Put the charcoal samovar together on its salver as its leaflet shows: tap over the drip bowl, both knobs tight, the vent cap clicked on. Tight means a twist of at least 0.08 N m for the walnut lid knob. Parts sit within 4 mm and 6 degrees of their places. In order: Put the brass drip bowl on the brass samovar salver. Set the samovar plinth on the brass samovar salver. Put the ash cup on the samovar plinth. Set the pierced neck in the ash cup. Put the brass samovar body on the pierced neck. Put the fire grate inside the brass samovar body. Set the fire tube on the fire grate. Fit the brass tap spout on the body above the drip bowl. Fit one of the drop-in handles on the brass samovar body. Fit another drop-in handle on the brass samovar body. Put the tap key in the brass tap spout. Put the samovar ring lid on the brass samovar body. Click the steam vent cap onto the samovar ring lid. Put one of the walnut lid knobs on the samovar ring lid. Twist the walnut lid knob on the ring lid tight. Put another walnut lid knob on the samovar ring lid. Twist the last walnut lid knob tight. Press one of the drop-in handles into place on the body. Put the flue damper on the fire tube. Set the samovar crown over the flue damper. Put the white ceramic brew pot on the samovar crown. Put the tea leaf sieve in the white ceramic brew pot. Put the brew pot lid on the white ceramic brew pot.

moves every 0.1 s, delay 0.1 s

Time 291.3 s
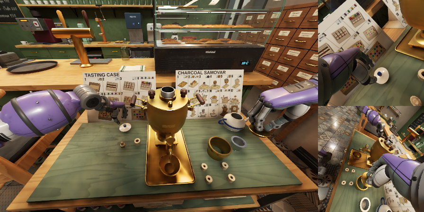C537 R570555304500600500406500533006t516536624i524556625m507556626r490543556e625533239 L450601351500600500467500406031t515476624i523430625m506431625r490460566e397548268 E492537

R454473523 L502502499
R452477524
R451480525
R451482525e477479544
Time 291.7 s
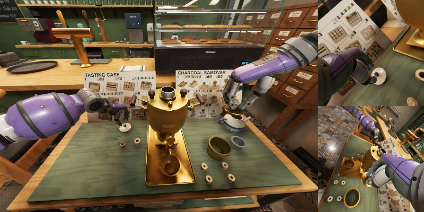C537 R550544314500600499406501533006t516536624i524556625m507556626r490543556e619525260 L451602351500600500467500406031t515476624i523430625m506431625r490460566e398548268 E492537

R451483525e473477542
R450482525
R449483525
R450483525501500500500
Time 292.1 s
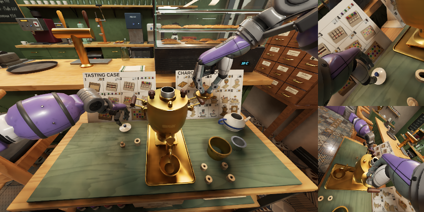C537 R530537325500600499406501533006t516536624i524556625m507556626r490543556e606517277 L451602351500600500467500406031t515476624i523430625m506431625r490460566e398548268 E492537

R450484525e460481533
R450487525e459483529
R460498520e466489522
R476512512
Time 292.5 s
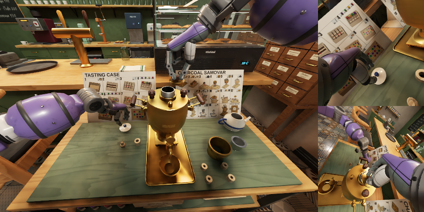C537 R510533334501600499405501533006t516536624i524556625m507556626r490543556e590510290 L451602351500600500467500406031t515476624i523430625m506431625r490460566e398548268 E492537

R491517506
R498511502
Rt500510497i499496499m499494497
Rt500508497i499497499
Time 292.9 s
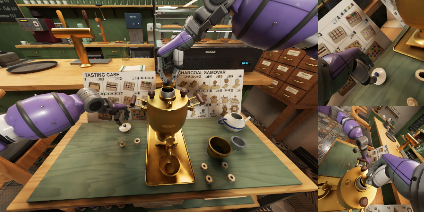C537 R507537336500600500406500533006t516536624i524556625m507556626r490543556e588512291 L451602351500600500467500406031t515476624i523430625m506431625r490460566e397548268 E492537

hold
Rm500495498
Rt500509498
hold
